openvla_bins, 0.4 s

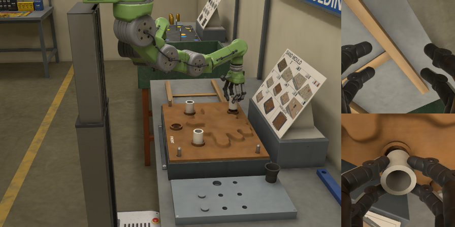R 309 -72 1819, 0 90 43, -57 -35 75, 20, tips 19 -17 146, 18 19 146, -18 18 146, -18 -17 146. L -52 -252 2136, 0 90 44, -84 -23 48, 63, tips 18 39 146, 18 -40 146, -18 -39 146, -18 39 147. Base. Camera 891, 0 -90 -43

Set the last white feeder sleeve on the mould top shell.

128 129 128 128 128 128 10 128 128 128 128 128 128 128 128 128 128 128 128 128 128 128 128 128 128 128 128 128 128 128 128 128 128 128 128 128 128 128 128 128 128
